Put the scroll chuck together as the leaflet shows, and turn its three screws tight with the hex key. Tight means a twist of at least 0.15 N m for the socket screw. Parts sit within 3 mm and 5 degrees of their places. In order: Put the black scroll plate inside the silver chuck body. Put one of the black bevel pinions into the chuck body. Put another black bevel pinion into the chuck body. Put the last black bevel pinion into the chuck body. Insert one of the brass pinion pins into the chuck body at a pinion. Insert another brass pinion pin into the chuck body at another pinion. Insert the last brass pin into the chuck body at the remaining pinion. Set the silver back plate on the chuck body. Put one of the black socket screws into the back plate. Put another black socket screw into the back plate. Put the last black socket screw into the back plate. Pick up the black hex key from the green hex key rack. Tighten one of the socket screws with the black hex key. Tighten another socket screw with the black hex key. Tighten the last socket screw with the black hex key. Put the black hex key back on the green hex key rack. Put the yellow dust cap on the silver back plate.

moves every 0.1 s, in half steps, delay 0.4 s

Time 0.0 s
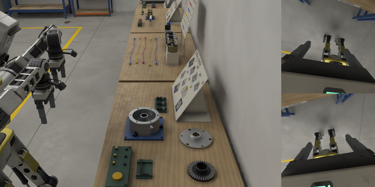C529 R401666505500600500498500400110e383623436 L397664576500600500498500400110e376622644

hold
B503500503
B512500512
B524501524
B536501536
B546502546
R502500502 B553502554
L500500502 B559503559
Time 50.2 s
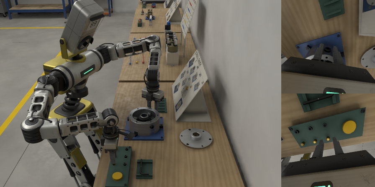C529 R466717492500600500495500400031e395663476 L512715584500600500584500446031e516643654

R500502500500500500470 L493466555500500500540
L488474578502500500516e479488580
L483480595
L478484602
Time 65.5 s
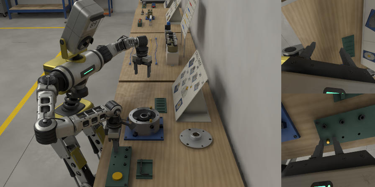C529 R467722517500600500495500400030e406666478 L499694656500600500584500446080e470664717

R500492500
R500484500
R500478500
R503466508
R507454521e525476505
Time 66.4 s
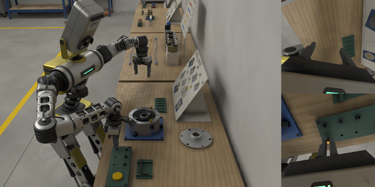C529 R467717517500600500495500400010e406665478 L499694656500600500584500446080e470664717

R531472591
R531474593
R531476593
R531476591e573480561
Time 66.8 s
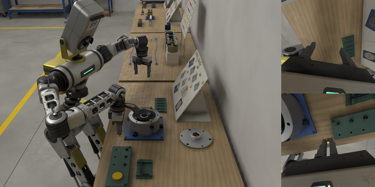C529 R472708532500600500495500400010e420661482 L499694656500600500584500446080e470664717

R527482579e560480556
R520488560
R513494537
R506496515
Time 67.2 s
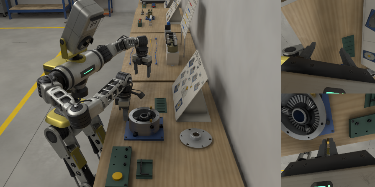C529 R478702552500600500495500400010e438658494 L499694656500600500584500446080e470664717

R500498502500500500500
hold
hold
hold
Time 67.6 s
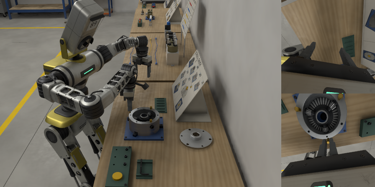C529 R483699566500600500495500400010e448655504 L499694656500600500584500446080e470664717

R500514500
R500528500
R500528500
R500522500
R500520500
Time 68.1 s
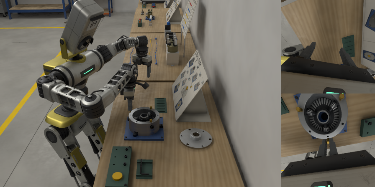C529 R483699566500600500495500400010e448655504 L499694656500600500584500446080e470664717

R500520500
R500512500
R500504500
hold
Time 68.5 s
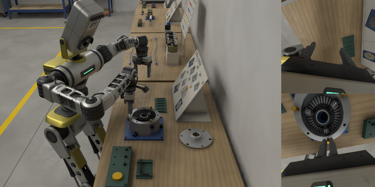C529 R483704566500600500495500400010e448658504 L499694656500600500584500446080e470664717

hold
R500504500500500500515 L500490500
R500502500 L500482500
R500486500 L502486500
R500466500
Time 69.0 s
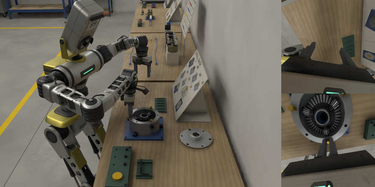C529 R483707566500600500495500400010e447660504 L499694656500600500584500446080e470664717

R500452500
R500448500
R500450500
R500458500e501460504
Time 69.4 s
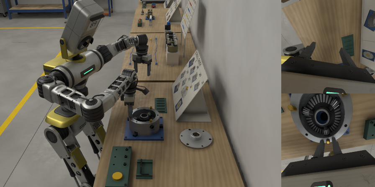C529 R483706566500600500495500400025e448659504 L499692656500600500584500446080e471663717

R500476500e498468500
R500492500
hold
hold
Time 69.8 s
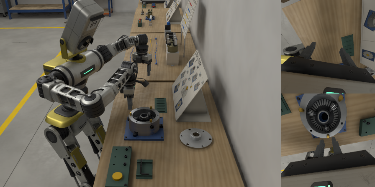C529 R483695566500600500495500400025e448654504 L499692656500600500584500446080e471663717

B500500503
B499500511
B499500522
R500500502 B498500534
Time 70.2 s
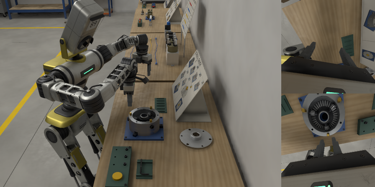C529 R483692566500600500495500400025e448649504 L499692656500600500584500446080e471663717

L500500502 B498500545
L498500502 B498500555
B497500562
B496500568
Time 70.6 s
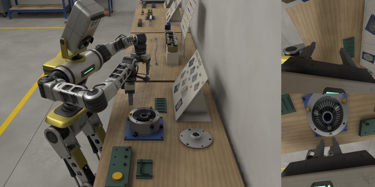C529 R484692570500600500500500400025e451650506 L496692660500600500587500450080e467663719

B496500573
R500500502 B496499575
B497499575
B497500574
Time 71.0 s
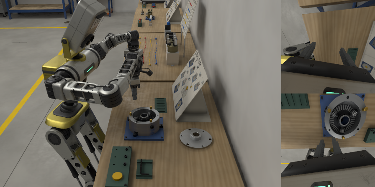C529 R488692583500600500515500401025e466650516 L486692674500600500593500464080e446663728

B497500571
B496500566
B497500560
B498500551
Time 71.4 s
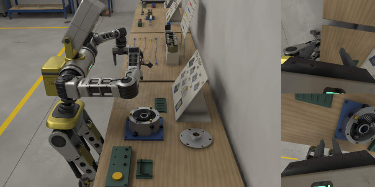C529 R489692605500600500540500408025e483650532 L464692693500600500599500489080e416663735

B498500541
R502500498 B498500530
B499500519
R500500498 L502500500 B500500508
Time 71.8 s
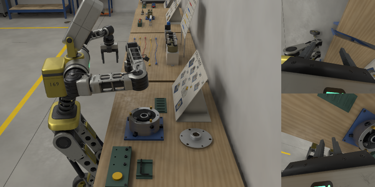C529 R486692623500600500557500418025e495650551 L444692704500600500600500509080e387663735

hold
hold
hold
hold
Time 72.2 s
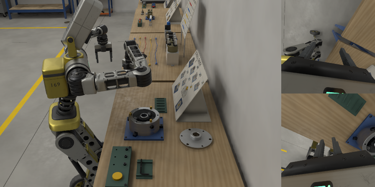C529 R484692629500600500564500423025e499650560 L435692707500600500599500517080e374663733

R516506482500500500475
R535512461
R552516440
R563520427
R568522420
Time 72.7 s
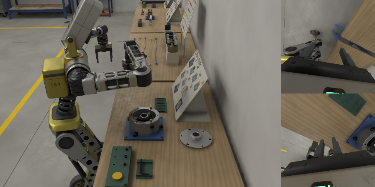C529 R484692629500600500564500423025e499650560 L436692707500600500599500517080e374663733

R572524420
R572524422
R570522422
R570522420e477502438
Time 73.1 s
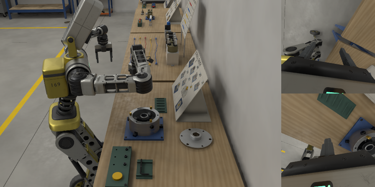C529 R495695617500600500564500423000e499653546 L436692707500600500599500517080e374663733

R570522420
R570522420
R570524422
R572522420
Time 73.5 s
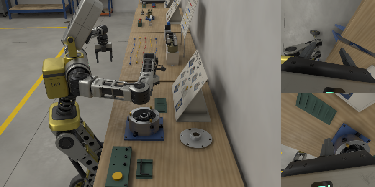C529 R511700600500600500564500423000e496657530 L436692707500600500599500517080e374663733

R570522420
R570522422
R572522422
R570524420
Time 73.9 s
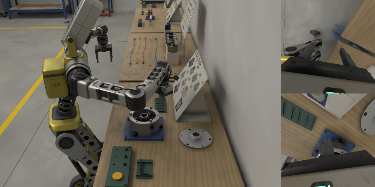C529 R524705584500600500564500423000e491658520 L436692707500600500599500517080e374663733

R570524420e505500507
R570522422e510496517
R569520426
R556518440
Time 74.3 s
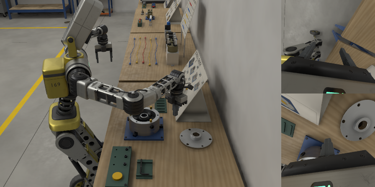C529 R542710564500600500564500423000e489660516 L436692707500600500599500517080e374663733

R540514456
R523506477
hold
hold
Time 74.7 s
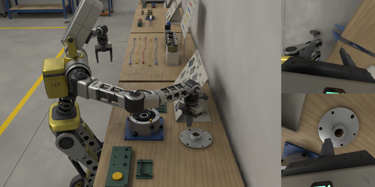C529 R558716547499600500564500423000e491660520 L436692707500600500599500517080e374663733

hold
R501522504
R503544506
R503548506
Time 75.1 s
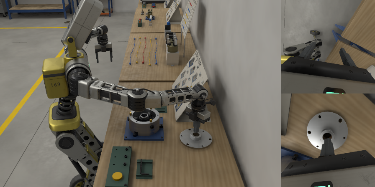C529 R563718540500600500564500423000e493661525 L436692707500600500599500517080e374663733

R501536504
R500518502
R500506500500500500517
R500502500
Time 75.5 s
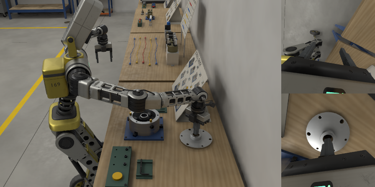C529 R564722541500600500564500423000e493663526 L436692707500600500599500517080e374663733

hold
R500502502
hold
hold
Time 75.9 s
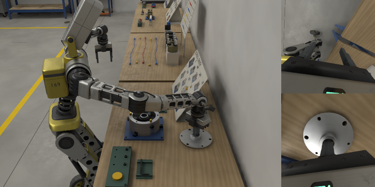C529 R564727542500600500564500423000e494665527 L436692707500600500599500517080e374663733

hold
R500498502
R500494502
R500486502
R500474502
R500460502
R498446502
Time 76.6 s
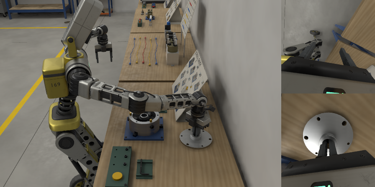C529 R564727541500600500563500423008e494665527 L436692707500600500599500517080e374663733

R487436506502504498500
R473432510500508500500
R450432519500520500500e477470451
R427438530500532500500
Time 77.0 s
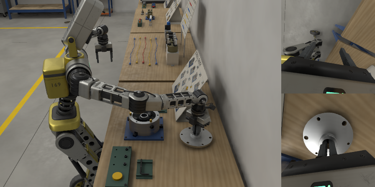C529 R564724542500600500564500423008e494664526 L436692707499600500599500517080e374663733

R414442534500536500500
R412444534502536500500
R412450534502534500500
R412454536500532500500
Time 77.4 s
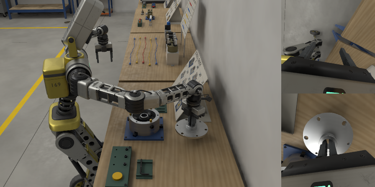C529 R556712545500600500554500416008e490659519 L436692707499600500599500517080e374663733

R414464536500532500500
R416474534502534500500
R414484534502534500500e481492478
R410488536502534502500e481490482
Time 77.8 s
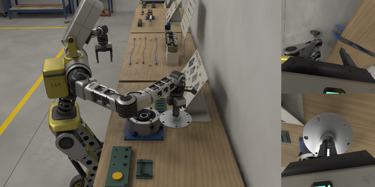C529 R537703552500600499530499404008e482657507 L436692707500600500599500517080e374663733

R410490536500534502500
R418490533500534500500
R437490527500526500500
R458490518502516502500
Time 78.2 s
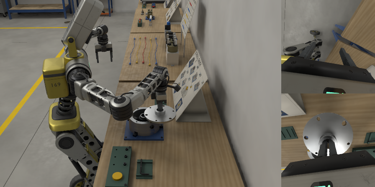C529 R518700559501600500504500400008e477656501 L436692707500600500599500517080e374663733

R479490509
R494490503500502500500
hold
hold
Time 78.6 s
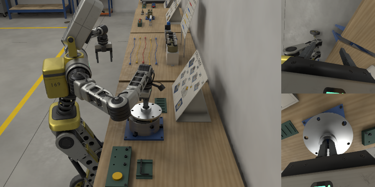C529 R502700565500600499482500402008e475656499 L436692707500600500599500517080e374663733

hold
hold
R498496502
R498504502500498500500
R498506500
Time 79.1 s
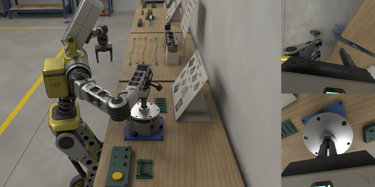C529 R500700566500600500479500402008e475656499 L436692707500600500599500517080e374663733

R498506500
R498508502
R498506502
R498498500
R498496500
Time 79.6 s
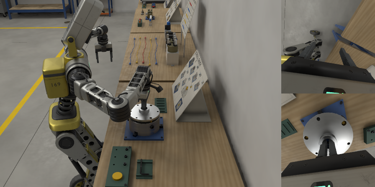C529 R500702565500600499481499402007e475657499 L436692707500600500599500517080e374663733

hold
hold
R498494500500500502495
hold
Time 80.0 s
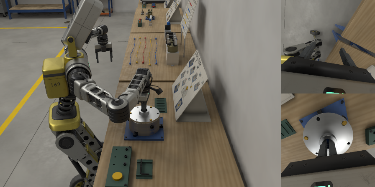C529 R500705566501600500480500402008e474657499 L436692707500600500599500517080e374663733

hold
hold
R500500500
R500490500
R500478500
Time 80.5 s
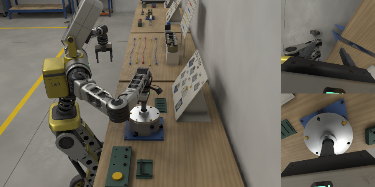C529 R500704566501600500480500402000e474657499 L436692707500600500599500517080e374663733

R500466500
R500460500
R500474500
hold
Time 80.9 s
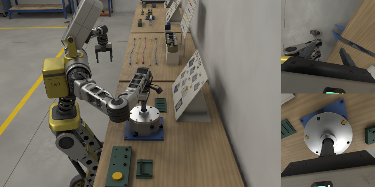C529 R500703566500600500480500402000e474657499 L436692707500600500599500517080e374663733

hold
hold
hold
R491502475500498500530
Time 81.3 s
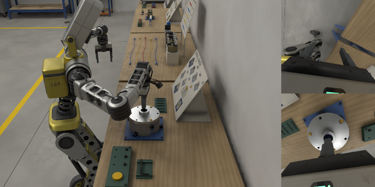C529 R500696566500600500480500402000e475655499 L436692707500600500599500517080e374663733

R483506448
R476510425500498500500
R470516411500496500500
R467520406500494500500
R469524405500494500500
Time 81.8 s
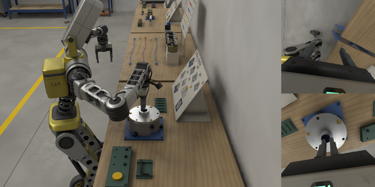C529 R499697562500600500481500402028e473655498 L436692707500600500599500517080e374663733

R469528407500494500500
R469528407498496500500e396496478
R469528407498496500500e402498489
R469528407500494500500e405496497
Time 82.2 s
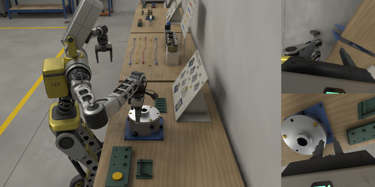C529 R492701542500600501484501401030e453655486 L436692707500600500599500517080e374663733

R469530407500494500500
R469528407
R469528409498496500500
R472526413498494500500
